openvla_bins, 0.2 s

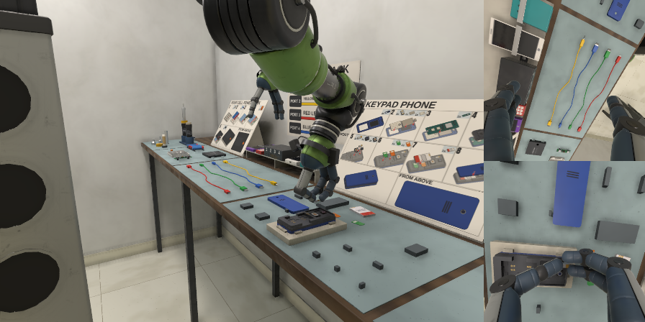R 166 89 670, 2 93 36, 77 -24 59, 2, tips 0 -11 130, 12 6 129, -12 11 131. L 84 -162 1035, -5 99 14, -74 6 -67, 126, tips 0 75 145, 12 -74 147, -12 -74 147. Base. Camera 280, -2 -98 -21

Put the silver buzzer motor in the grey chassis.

128 133 125 129 133 129 0 128 128 128 128 128 128 128 128 128 128 128 128 128 128 128 255 128 128 128 128 128 128 128 128 128 128 128 128
